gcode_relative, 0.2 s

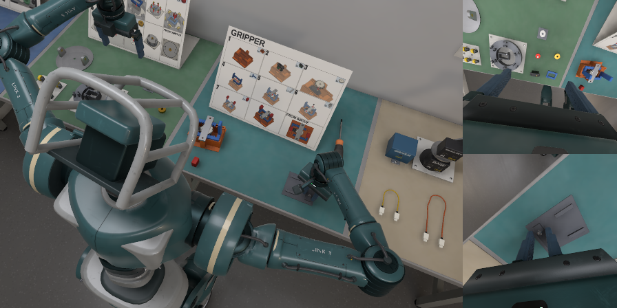R 351 -382 27, -1 -1 -100, 37 93 -1, 24. L 444 302 282, -1 0 -100, 1 -100 0, 110. Base. Camera -153 -279 1040, 46 16 -87, 40 -92 4

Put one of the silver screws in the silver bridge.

T1 G91 G1 X-0.2 Y0.1 Z-3.1 A0.0 B-0.1 C-0.1 S23.8
